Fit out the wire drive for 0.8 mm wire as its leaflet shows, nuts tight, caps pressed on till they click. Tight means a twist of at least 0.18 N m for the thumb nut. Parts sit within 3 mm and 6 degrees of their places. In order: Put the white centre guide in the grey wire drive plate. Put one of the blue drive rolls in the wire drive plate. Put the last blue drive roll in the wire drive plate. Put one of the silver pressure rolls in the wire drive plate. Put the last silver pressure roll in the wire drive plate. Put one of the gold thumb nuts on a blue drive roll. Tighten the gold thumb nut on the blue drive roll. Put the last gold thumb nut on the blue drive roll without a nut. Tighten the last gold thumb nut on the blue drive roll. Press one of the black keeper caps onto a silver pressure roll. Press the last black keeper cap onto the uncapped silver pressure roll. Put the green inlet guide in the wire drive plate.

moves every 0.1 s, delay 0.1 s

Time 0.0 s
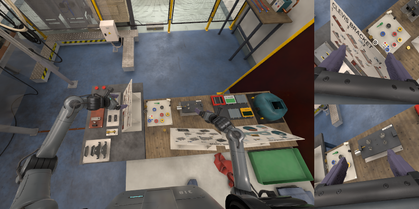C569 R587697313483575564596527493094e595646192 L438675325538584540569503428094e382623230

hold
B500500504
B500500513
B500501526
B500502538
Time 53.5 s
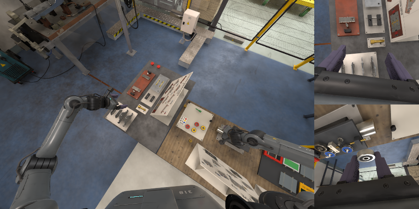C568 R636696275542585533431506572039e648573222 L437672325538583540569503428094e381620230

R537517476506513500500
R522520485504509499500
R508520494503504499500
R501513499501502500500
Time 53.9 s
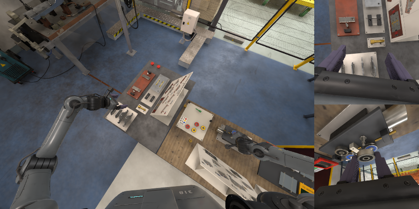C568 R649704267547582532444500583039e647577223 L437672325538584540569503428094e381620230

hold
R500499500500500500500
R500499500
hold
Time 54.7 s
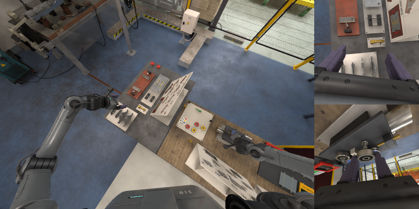C568 R649707267548582532445500583039e647579223 L437672325538584540569503428094e381620230

R500508500
R500508500
R500507500
R500507499
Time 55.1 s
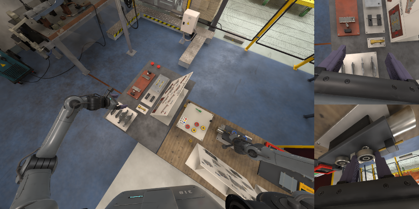C568 R649711267548582532445500583039e646582224 L437672325538584540569503428094e382620230

R499506499
R499505499
R499504499
hold
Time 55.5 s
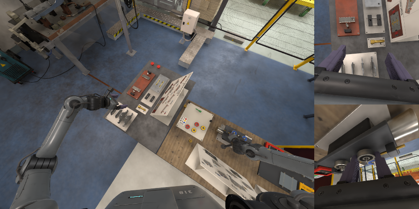C568 R649713267548582532445499583039e646584224 L437672325538583540569503428094e381620230

hold
R499503499499500500514
R499503499499500500505
hold
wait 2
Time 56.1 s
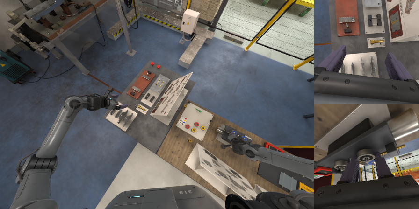C568 R649713266548581532445499583044e646584224 L437672325538583540569503428094e381620230

hold
hold
hold
R496492500
R493482501498498501494
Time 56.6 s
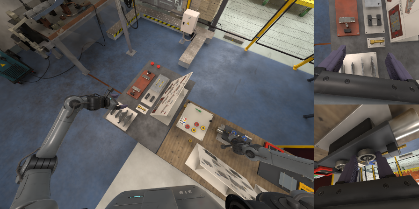C568 R648712266548582532445499583044e646583224 L437672325538584540569503428094e381620230

R487475510495493500500
R478475520492488499500
R470482526490485500504
R468489527490484500500
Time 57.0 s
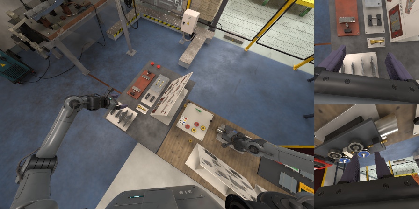C568 R639702273543585531432508573037e647577224 L437672325538584540569503428094e381620230

R469493527491484500500
R469496526491484500500
R470498525491484500500e493513520
R471500525491484500500e493513521
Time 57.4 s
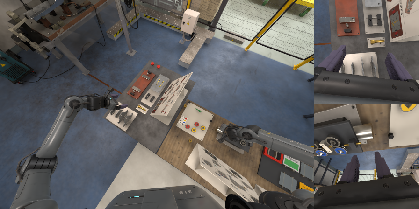C568 R625700285535589528416517551038e645582230 L437672325538584540569503428094e382620230

R473500525492484500500
R473501522492484501500
R473501523493483501500
R473502523493483501500
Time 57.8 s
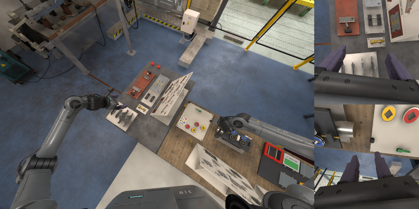C568 R613700296527593526406521526038e641588238 L437673325538584540569503428094e382620230

R473503522493483501500
R473503522494483501500
R474504522495483501500
R474505523495483501500
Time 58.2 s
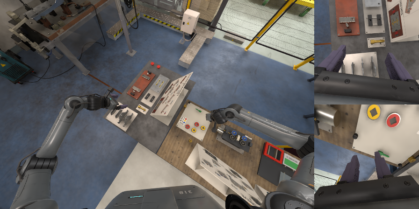C568 R601702306520595523402521498038e636594247 L437673325538584540569503428094e382620230

R473505522495482501500
R473505523495482501500
R473507523495483501500
R472508524496483502500e480507524
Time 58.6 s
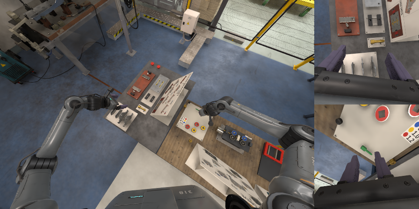C568 R589705316512597520406518470038e628600257 L437673325538584540569503428094e382620230

R472509523497482502500
R472510524497482502500
R471514525497482502500
R471517526498482502500
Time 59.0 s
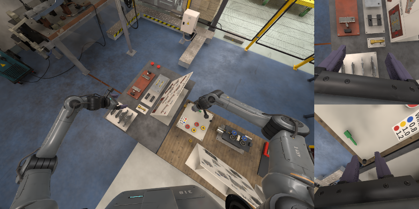C568 R576709327504598517418513444038e617603267 L437672325538584540569503428094e381620230

R473522524498482503500
R476527522499483503500
R484527515500488501500
R493523507500494500500
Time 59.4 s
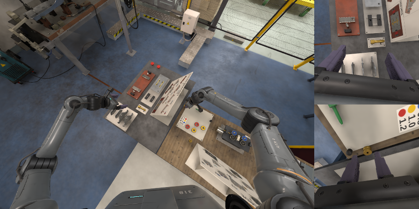C568 R566720336497599515434509426038e602609275 L437672325538584540569503428094e382620230

R500513502
hold
R501500500
R500500500
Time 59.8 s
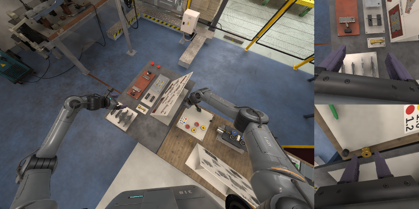C568 R566724337496599515435509424038e599611275 L437672325538584540569503428094e382620230

R499501500501500501500
R498506502503500505500
R498511504505499509500
R499513503504499507500
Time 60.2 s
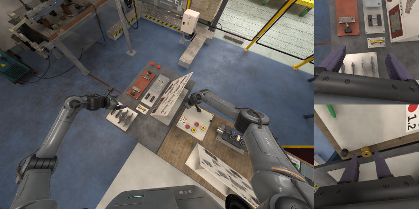C568 R565726338489598519435507424038e601612273 L437672325538584540569503428094e382620230

R500512502
R498509501
R499506501
R501504500
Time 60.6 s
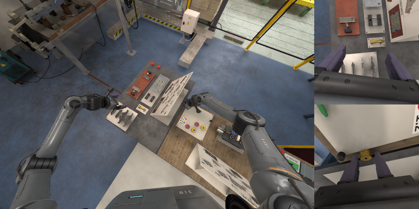C568 R565731338487597520435507424038e598615272 L437672325538584540569503428094e382620230

hold
R500500500
R500499500501500500462
hold
